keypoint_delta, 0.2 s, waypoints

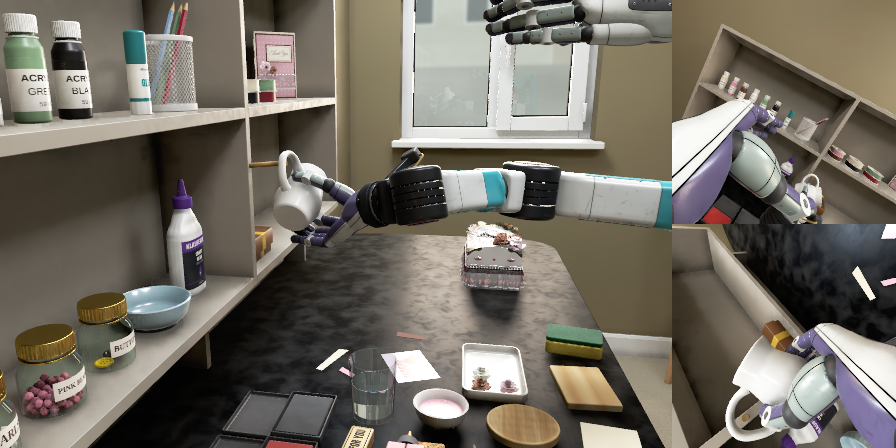R -59 173 883, -88 -29 39, -6 86 51, 63, tips 16 8 122, 21 85 123, 4 87 123, -13 85 120, -28 95 102. L 214 -64 643, -54 25 81, 84 26 48, 93, tips 15 10 122, 21 -103 119, 4 -105 123, -13 -106 119, -28 -101 98. Camera 482, 0 24 97, 100 2 0

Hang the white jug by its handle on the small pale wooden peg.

R483501505499512507501487492t501528494i499483499m499491499r500495500l500501500 L501500500499499500499499500
